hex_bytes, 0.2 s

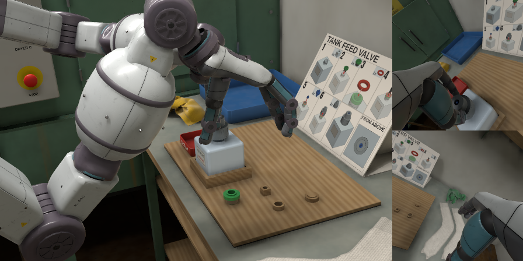R 57 408 855, 1 100 0, 98 -1 18, 119, tips 21 -13 152, 30 130 154, 6 130 155. L 12 559 1253, 0 100 0, -3 0 -100, 20, tips 21 -29 153, 23 -84 155, 9 -55 79. Base. Camera 732, -3 43 90, 100 7 0

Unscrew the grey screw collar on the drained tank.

8008008008008008000008008008008008008008008008008008068007FA80780DD2F7F98208027F37E3801800800800800800800
